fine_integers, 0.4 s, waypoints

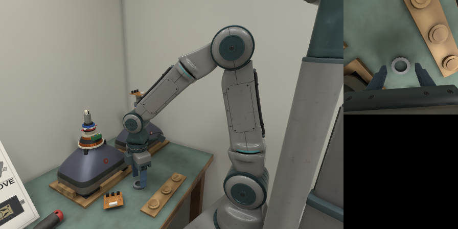R 367 177 792, 0 0 -100, -99 17 0, 62. Camera -140 489 1247, 69 -64 -33, -67 -74 2
36689,17708,79244,20240,-24006,-64,6154

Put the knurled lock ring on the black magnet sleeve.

36669,17786,78000,20217,-24037,-62,5754
